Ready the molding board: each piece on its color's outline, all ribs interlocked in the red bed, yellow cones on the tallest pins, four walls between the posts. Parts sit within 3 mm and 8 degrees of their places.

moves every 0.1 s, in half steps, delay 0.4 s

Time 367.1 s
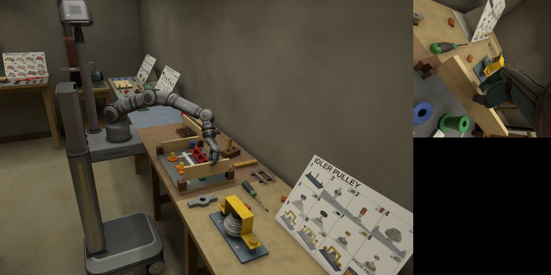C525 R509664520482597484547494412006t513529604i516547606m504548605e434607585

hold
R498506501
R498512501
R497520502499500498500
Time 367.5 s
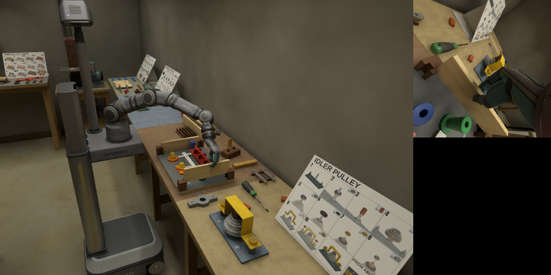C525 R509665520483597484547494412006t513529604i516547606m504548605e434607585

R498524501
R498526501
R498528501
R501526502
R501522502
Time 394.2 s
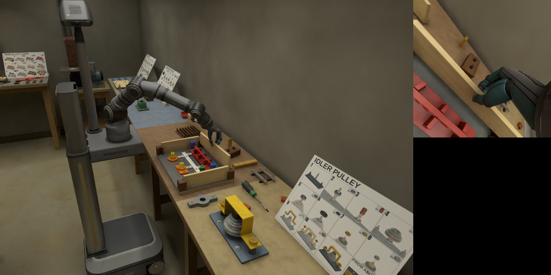C525 R513665571499599489589506545007t513529605i518548605m503548605e419592576

R498496501
R498496501502500499500
hold
R500498500503500501500
R500498500
hold
R501496502503500501500
hold
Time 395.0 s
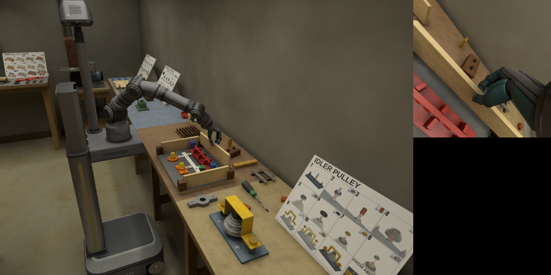C525 R513664572499599490589505545007t513529605i518548605m503548605e418592575

hold
hold
R498500501
R499502498
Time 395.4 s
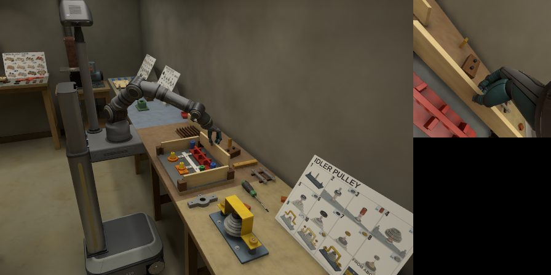C525 R513664572499600491589505545007t513529605i518548605m503548605e418592575

R499502498503500501500
R500504500
R500504500504500502500
R500506500504500502500
R502506499504500502500
R501506497504500502500
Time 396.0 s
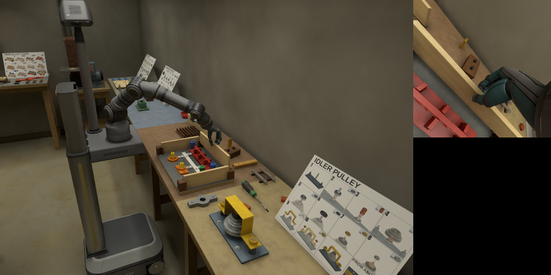C525 R513664572499600492589505545007t513529605i518548605m503548605e418592575

R501504497
R501504497503500501500
R502502499503500501500
hold
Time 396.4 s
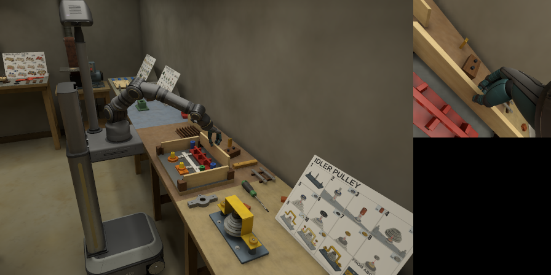C525 R513665571498600493589505545007t513529605i518548605m503548605e419593574

hold
hold
R500500500
hold
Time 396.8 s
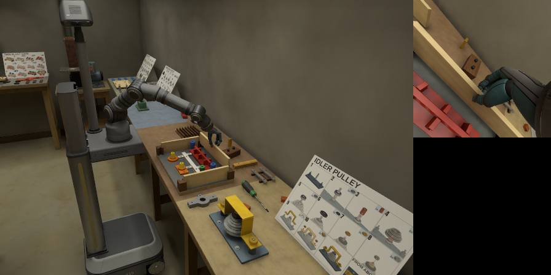C525 R513666571497600495589505546007t513529605i518548605m503548605e419594573

R501500502501500502500
R501500502
hold
R498502501
R498504501
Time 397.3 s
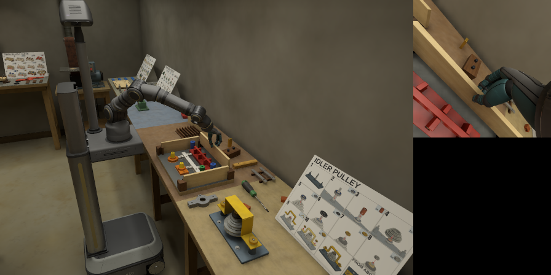C525 R513667571497600496589505546007t513529605i518548605m503548605e419595573

R498508501
R501510502
R501512502501500502500
R501514502
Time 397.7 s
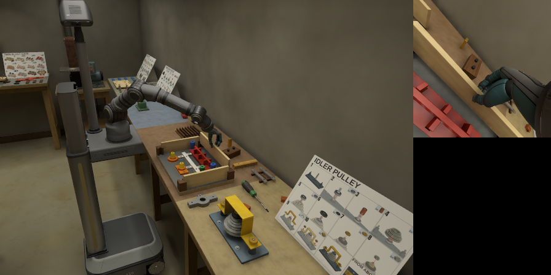C525 R513667571496600496589505546007t513529605i518548605m503548605e420595573

R501514504
hold
hold
hold
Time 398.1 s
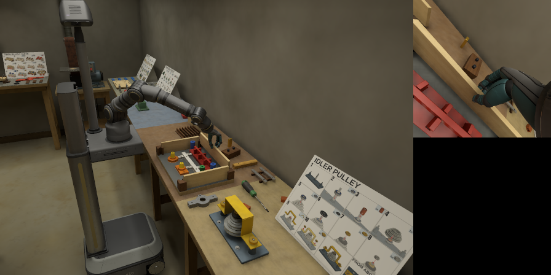C525 R513668571496600497589505546007t513529605i518548605m503548605e420596572

hold
R499498506498500501500
R498498504497500499500
R498496504
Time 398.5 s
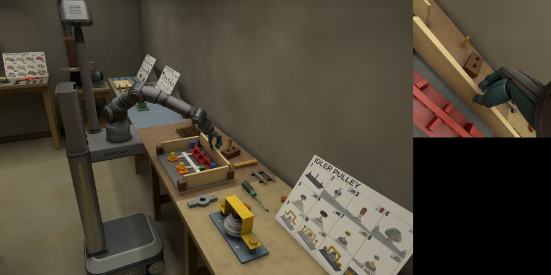C525 R513670571496600497589505546007t512529605i518548605m503548605e421597572

R498494504496500498500
R499494503
hold
R499496503497500499500
hold
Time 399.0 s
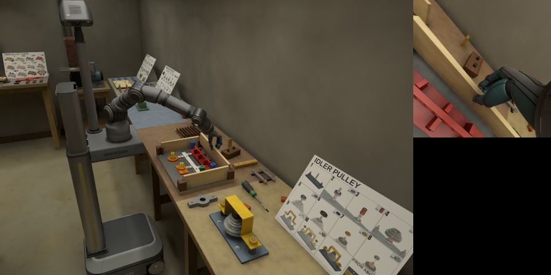C525 R513670571496600496589506545007t512529605i518548605m503548605e421596572

R498498504496500498500
R499500506
R499502506496500498500
hold
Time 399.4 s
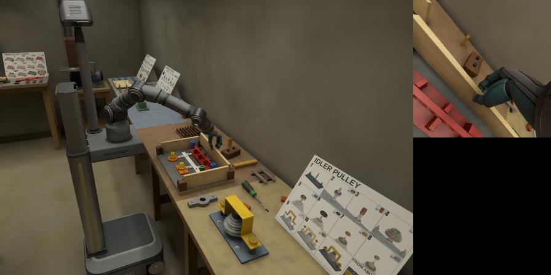C525 R513670571497600494589506545007t512529605i518548605m503548605e420596573

R499504506497500499500
R498506504497500499500
hold
hold
